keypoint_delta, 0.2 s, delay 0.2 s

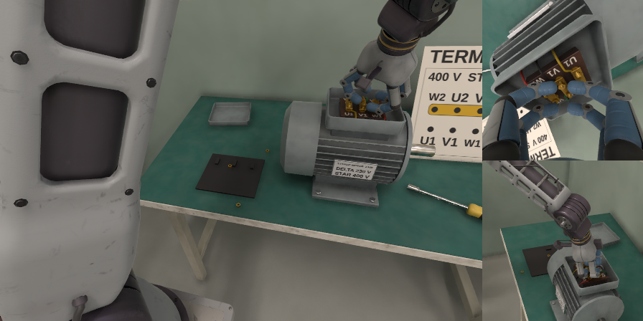R 256 302 498, 6 93 37, -72 -21 66, 14, tips 19 -15 130, 18 15 131, -18 14 131, -18 -14 131. Base. Camera 535, -5 68 73, 100 7 0

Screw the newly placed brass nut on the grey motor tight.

R501500501493498505507502493t500502500i500494499m500492500r500508500 B500500500
